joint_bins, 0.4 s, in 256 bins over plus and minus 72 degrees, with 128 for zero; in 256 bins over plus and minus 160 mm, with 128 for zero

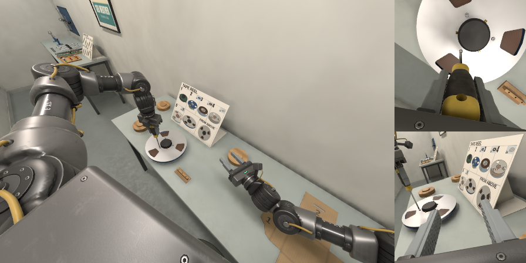R joints 55 21 -109 102 33 -17 -128, 497 97 211, 50 86 -9, 86 -50 0, 55. L joints 96 65 -114 94 -72 1 -50, 467 515 190, 0 0 -100, 19 -98 0, 33. Torso joints 873. Base. Head 30 46. Camera 120 40 750, 60 35 -72, 50 -87 0

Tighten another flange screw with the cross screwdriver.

128 128 128 128 128 128 128 127 124 128 134 127 125 127 208 1 127 128 128 128 128 128
